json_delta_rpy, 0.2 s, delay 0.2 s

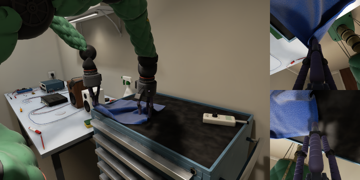R 622 -3 1017, 1 12 -99, 82 -57 -6, 39. L 502 232 1043, 0 0 -100, -9 -100 0, 5. Camera 136 -477 1331, 64 71 -29, 73 -68 -7

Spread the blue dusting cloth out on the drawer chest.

{"right": {"position": {"x": -0.6, "y": -0.1, "z": -11.3}}, "left": {"grip": 0.00}}
